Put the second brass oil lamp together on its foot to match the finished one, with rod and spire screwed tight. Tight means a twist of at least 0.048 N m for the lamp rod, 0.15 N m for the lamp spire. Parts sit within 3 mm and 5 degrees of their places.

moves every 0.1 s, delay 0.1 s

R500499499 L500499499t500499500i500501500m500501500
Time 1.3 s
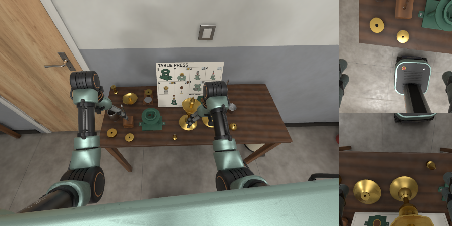C557 R544669347499600499401499490126t500425646i512574647m488574647e552625268 L434654342501600501599499511126t500575645i512426647m488426647e441621268

L499502502500494500500t500495500i500505500m500505500
L497505506500484500500t500494500i500506500m500506500
L495509510500475500500t500488500i500512500m500512500
L492511513500469500500t500489500i500511500m500511500
L491512514500466500500t500491500i500511500m500511500
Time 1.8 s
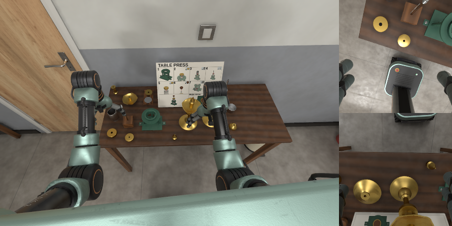C557 R544669347499600499401499490126t500425646i512574647m488574647e551625268 L433657346501600501593499536112t500565646i512436647m488436647e440621270

L491511513501465500500t500494500i500511500m500511500
L491511511501465500500t500495500i500511500m500511500
L490511510501465501500t500494500i500511500m500511500
L490510510500467500500t500493500i500511500m500511500
L491509509500470500500t500492500i500511500m500511500
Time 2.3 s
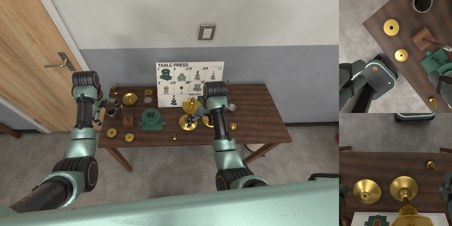C557 R544668347499600499401499490126t500425646i512574647m488574647e552625268 L428664353500600501555499584085t500555646i512453647m488453647e437618274

L492506508501475500500t500492500i500512500m500512500
L494504504501483500500t500491500i500512500m500512500
L496501502500490500500t500491500i500512500m500512500
L498499500500496500500t500491500i500512500m500512500
Lt500489500i500506500m500506500
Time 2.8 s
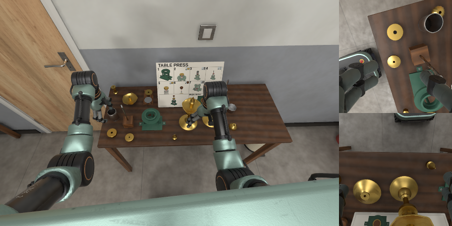C557 R544668347499600499401499490126t500425646i512574647m488574647e552625268 L424666356500600501524499597055t500542646i512470647m488470647e434616277

Lt500488500i500505500m500505500
Lt500487500
Lt500496499i500505499m500505499
L501499498t500489496i500511497m500511497
L501498497t500495499i500503499m500503499
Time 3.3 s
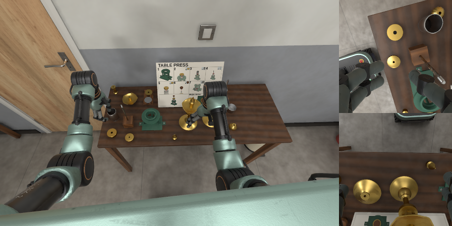C557 R544669347499600499401499490126t500425646i512574647m488574647e552625268 L424666356500600502524498597033t500528646i512478646m488478646e434615277

Lt500489498i500505499m500505499
Lt500502502i500495502m500495502
Li500495501m500495501
Lm500495501
B501500499
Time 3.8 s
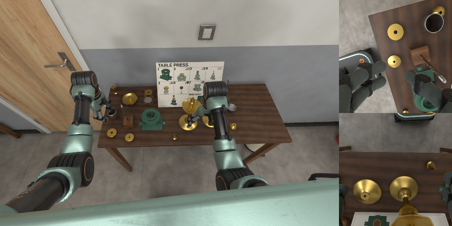C557 R544668347499600499401499490126t500425646i512574647m488574647e552625268 L424666356500600502524498597026t500522645i512480646m488480646e434616277

B510498493
B523496483
B534494475
B535494474
B528495480
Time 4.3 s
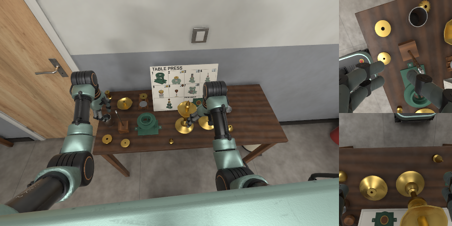C557 R544668348499600499401499490126t500425646i512574647m488574647e551625269 L424666357500600502524498597030t500524646i512477646m488477647e433616276

B512498491
hold
hold
hold
hold
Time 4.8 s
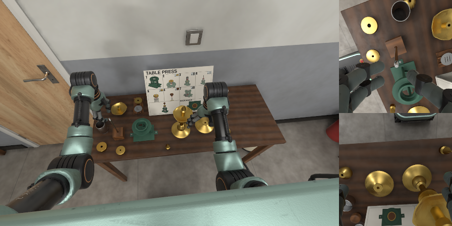C557 R544668346499600500401499490126t500425646i512574647m488574647e552626268 L424665355500600502524498597030t500524646i512477646m488477647e434617277

hold
hold
hold
L501497495
hold
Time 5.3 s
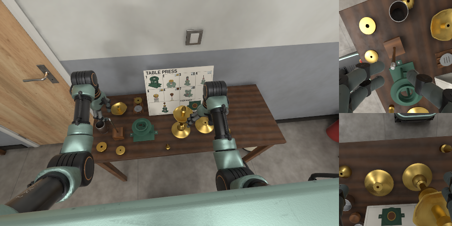C557 R544669346499600499401499490126t500425646i512574647m488574647e551625267 L424666355500600501524499597030t500524646i512477646m488477647e434615275

Li500499500m500499500
L499505499t500501500m500498500
L497516499m500499500
R501500502 L497523498
L499525498
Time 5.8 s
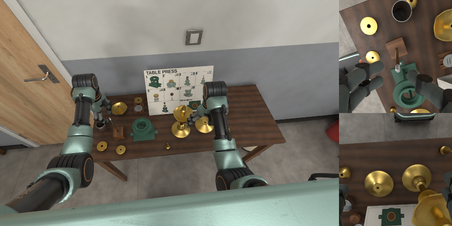C557 R544669347499600499401499490126t500425646i512574647m488574647e551625268 L424670355500600501524499597032t500525646i512476646m488476647e433616276

L501526498t500499500
L502526498m500501500
L501525499i500501500
L500522499
L500517499
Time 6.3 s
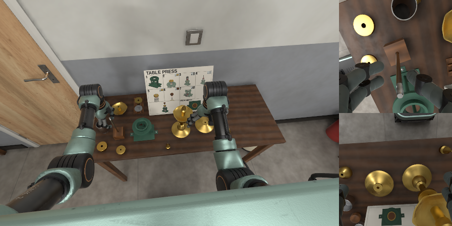C557 R544668347499600499401499490126t500425646i512574647m488574647e552625269 L424684355500600501524499597031t500524646i512476646m488477647e434616276

L500512499
L500506499
hold
hold
Lt500499500m500501500
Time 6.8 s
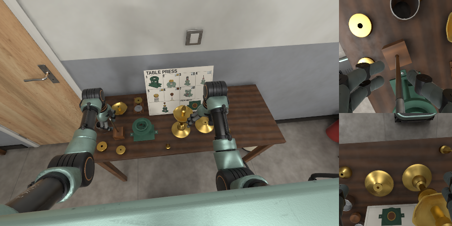C557 R544668347499600499401499490126t500425646i512574647m488574647e552625268 L424689355500600502524498597030t500524646i512477646m488477647e434616277

Lt500494500i500504500m500505500
hold
L501499499t500494500i500504500m500505500
R500499499 Lt500494500i500504500m500505500
Lt500495500i500504500m500505500
Lt500494500i500504500m500505500
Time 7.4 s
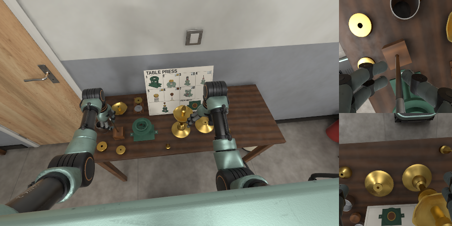C557 R544668347499600499401499490126t500425646i512574647m488574647e552625268 L424689355500600502524498597018t500517646i512481646m488483647e434616277

Lt500494500i500505500m500505500
Lt500494500m500505500
Lt500494500i500505500m500505500
Lt500499500i500505500m500505500
Li500505500m500501499
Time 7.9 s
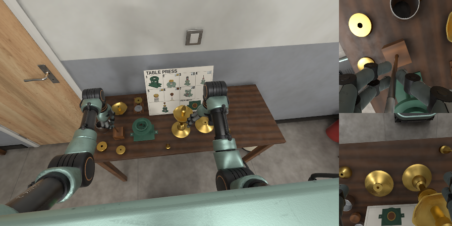C557 R544668347499600499401499490126t500425646i512574647m488574647e552625268 L424689355500600502524498597003t500509646i512488646m488489647e434616277

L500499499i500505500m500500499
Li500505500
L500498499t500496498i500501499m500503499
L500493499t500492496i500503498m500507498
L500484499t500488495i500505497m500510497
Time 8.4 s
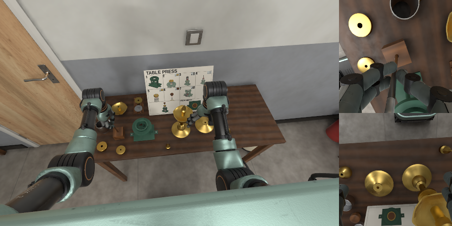C557 R544668347499600499401499490126t500425646i512574647m488574647e552625268 L424689355500600502524498597000t500509646i512494646m488490647e434616277

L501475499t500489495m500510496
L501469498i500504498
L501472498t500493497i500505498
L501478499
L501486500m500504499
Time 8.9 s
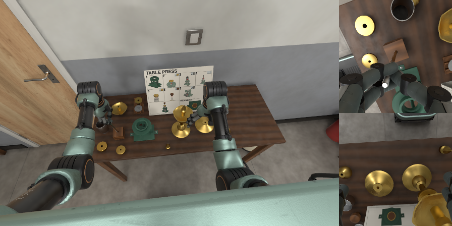C557 R544668347499600499401499490126t500425646i512574647m488574647e552625268 L424678355500600502524498597000t500502643i512496645m488496644e434617275

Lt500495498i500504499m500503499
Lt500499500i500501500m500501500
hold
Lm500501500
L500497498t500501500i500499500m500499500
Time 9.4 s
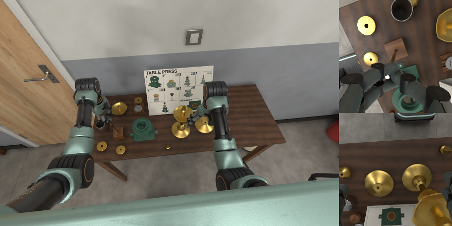C557 R544668347499600499401499490126t500425646i512574647m488574647e552625268 L424674355500600502524498597000t500502644i512495646m488495645e434616276

L500494499t500504501i500497501m500497501
L499491498t500512501i500491501m500491501
L499488496t500521501i500484501m500483501
L499489494t500520501i500482501m500482501
L499490494i500486500
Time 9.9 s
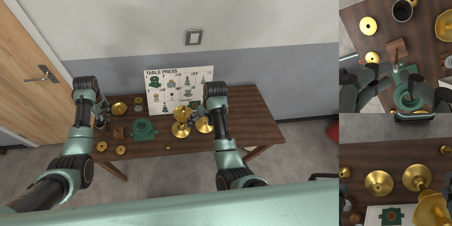C557 R544668347499600499401499490126t500425646i512574647m488574647e552625268 L424671354500600502524498597016t500517645i512485647m488484646e433616275

L500493495
Lm500497500
L500499499t500501500
hold
hold
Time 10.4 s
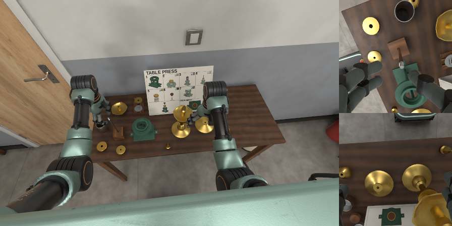C557 R544668347499600499401499490126t500425646i512574647m488574647e552625268 L423669353500600502524498597036t500527646i512474647m488474647e433617274

hold
hold
L500498500
hold
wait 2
L497505503500500498500t500499500m500501500
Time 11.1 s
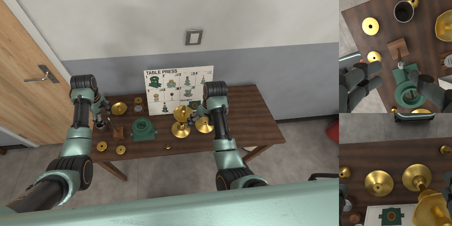C557 R544668347499600499401499490126t500425646i512574647m488574647e552625268 L423669354500600502524498597036t500527646i512474647m488474647e433617275

L495512507500500496500t500495499i500503500m500504499
L495519507t500497500m500503500
L499524503t500497499m500503499
L501528500t500494498i500505499m500505499
L501527499t500499500i500501500m500501500
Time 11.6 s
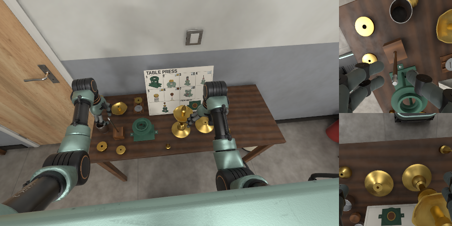C557 R544668347499600499401499490126t500425646i512574647m488574647e552625268 L422678356504600501524498597029t500523645i512477646m488477646e431615277

L501522498t500497500i500503500m500502500
L500516499t500502502i500501501m500500501
L500512499t500498500i500502500m500502500
L501509499t500501500i500500501m500499500
Lt500501500i500499500m500499500
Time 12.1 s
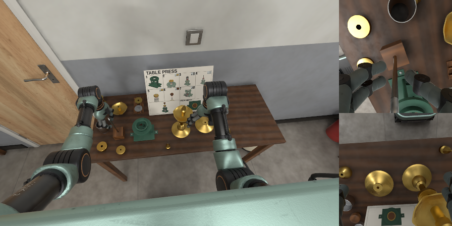C557 R544668347499600499401499490126t500425646i512574647m488574647e552625268 L422688356504600501524498597024t500521645i512479647m488480646e432614279

Li500499500
L500499498
hold
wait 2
Lt500495500i500505500m500505500
hold
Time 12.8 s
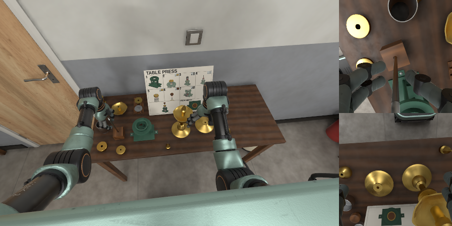C557 R544668347499600499401499490126t500425646i512574647m488574647e552625268 L422689356504600501524498597026t500522645i512479647m488479646e432614279

Lt500495500i500505500
Lt500495500i500506500m500505500
Lt500495500i500505500m500505500
Lt500495500i500506500m500505500
Lt500495500i500506500m500505500
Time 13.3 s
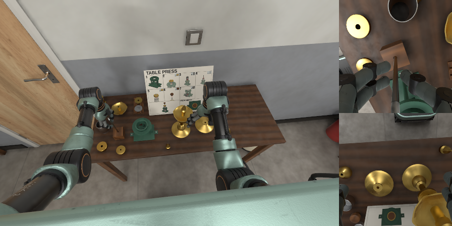C557 R544668347499600499401499490126t500425646i512574647m488574647e552625268 L422689356504600501524498597011t500514645i512486647m488486647e432614279

Lt500495500i500506500m500505500
Lt500495500i500506500m500505500
Lt500497500i500505500m500501500
Lt500497498i500503498m500503498
Lt500493496i500504497m500507497
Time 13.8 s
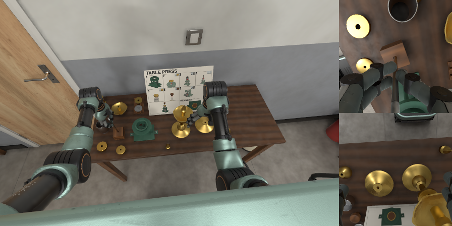C557 R544668347499600499401499490126t500425646i512574647m488574647e552625268 L422689356504600501524498597000t500509646i512494647m488490647e432614279

Lt500490494i500506496m500510495
Lt500491495m500509496
Lt500491496m500510496
L501494499t500494497i500502499m500508497
L501486499t500497499i500500501m500506498
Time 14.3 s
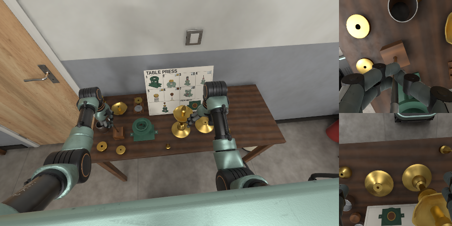C557 R544668347499600499401499490126t500425646i512574647m488574647e552625268 L422689356504600501524498597000t500507644i512498644m488491646e432614279

L500476500t500498500i500499501m500505499
L498468500m500505498
L498467499
L499473498t500495498i500501500m500506498
L500482498t500494497i500502499m500507497
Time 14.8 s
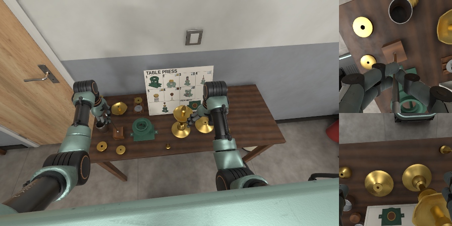C557 R544668347499600499401499490126t500425646i512574647m488574647e552625268 L421678357503600502524497597000t500508645i512497645m488491647e431615277

Lt500493497i500503499m500508497
Lt500492496i500503498m500509496
Lt500492496i500504498m500510496
L500498499500500499500t500491496
Li500504498m500511496
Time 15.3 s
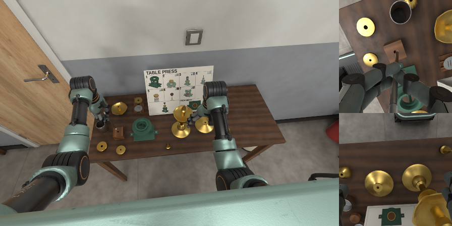C557 R544668347499600499401499490126t500425646i512574647m488574647e552625268 L421673356503600502524498597000t500507645i512498645m488491647e431615277

hold
hold
L500488498
L498476497
L494467494
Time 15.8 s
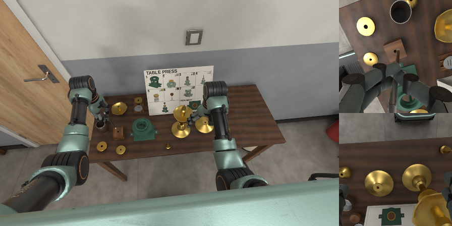C557 R544668347499600499401499490126t500425646i512574647m488574647e552625268 L421672356504600501524498597000t500507645i512498644m488491647e430615277

L489465490
L485470489
L482475490
L484482492
L489487494
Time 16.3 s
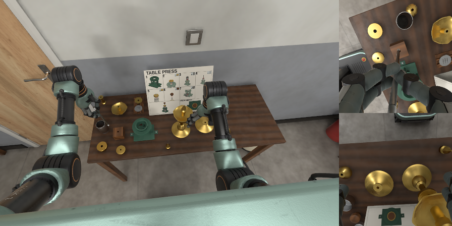C557 R544668347499600499401499490126t500425646i512574647m488574647e552625268 L415657353504600502524497597000t500507645i512498644m488491647e424615275

L495492496
hold
hold
hold
Lm500512494
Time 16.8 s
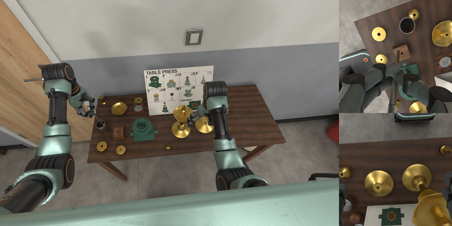C557 R544668347499600499401499490126t500425646i512574647m488574647e552625268 L412654351504600501524498597000t500507645i512498644m488491647e421614275

hold
B501500495
B503499487
B504498478
B506498469
